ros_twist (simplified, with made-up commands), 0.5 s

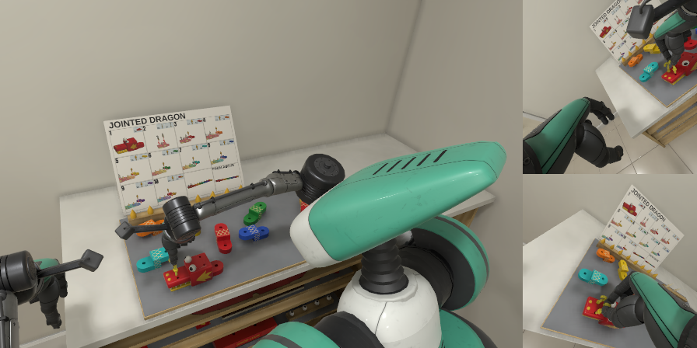R 544 158 116, -1 2 -100, 90 -43 -1, 0, tips 16 40 124, 16 53 126, 6 45 62, -11 43 56, -22 42 51. L 522 404 172, 0 0 -100, -94 34 0, 49, tips 15 -15 125, 24 -79 126, 6 -78 125, -10 -40 66, -21 -39 60. Base. Camera -4 438 726, 60 -60 -53, -68 -73 6

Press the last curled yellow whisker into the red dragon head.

right_twist: {linear: {x: 0.000, y: -0.006, z: -0.008}, angular: {x: -0.01, y: -0.06, z: 0.18}}
right_gripper: {position: 0.000}
right_thumb: {thumb_x: 0.000, thumb_y: 0.000, thumb_z: 0.000}
right_index: {index_x: 0.000, index_y: 0.000, index_z: 0.000}
right_middle: {middle_x: 0.000, middle_y: 0.000, middle_z: 0.000}
right_ring: {ring_x: 0.000, ring_y: 0.000, ring_z: 0.000}
right_little: {little_x: 0.000, little_y: 0.000, little_z: 0.000}
left_twist: {linear: {x: 0.000, y: 0.000, z: 0.000}, angular: {x: 0.00, y: 0.00, z: 0.00}}
left_gripper: {position: 0.049}
left_thumb: {thumb_x: 0.000, thumb_y: 0.000, thumb_z: 0.000}
left_index: {index_x: 0.000, index_y: 0.000, index_z: 0.000}
left_middle: {middle_x: 0.000, middle_y: 0.000, middle_z: 0.000}
left_ring: {ring_x: 0.000, ring_y: 0.000, ring_z: 0.000}
left_little: {little_x: 0.000, little_y: 0.000, little_z: 0.000}
cmd_vel: {linear: {x: 0.000, y: 0.000}, angular: {z: 0.000}}
